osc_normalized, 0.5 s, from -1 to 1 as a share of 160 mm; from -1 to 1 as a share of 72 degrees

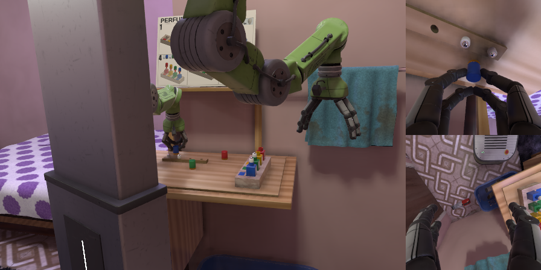R 460 -234 238, 2 0 -100, -1 100 0, 126, tips 18 -74 147, 18 74 147, -18 74 147, -18 -74 147. L 540 474 63, 27 26 -93, -70 72 0, 19, tips 19 18 145, 18 -18 146, -18 -5 141, -18 5 141. Base. Camera -461 -593 472, 72 65 -24, 66 -75 -4

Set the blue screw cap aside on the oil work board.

[-0.001, -0.003, 0.000, 0.000, 0.000, 0.000, -1.00, 0.000, 0.000, 0.000, 0.000, 0.000, 0.000, 0.000, 0.000, 0.000, 0.000, 0.000, 0.000, -0.086, -0.618, 0.158, 0.003, 0.004, -0.071, 0.93, 0.000, 0.000, 0.000, 0.000, 0.000, 0.000, 0.000, 0.000, 0.000, 0.000, 0.000, 0.000, 0.000, 0.000, 0.000]
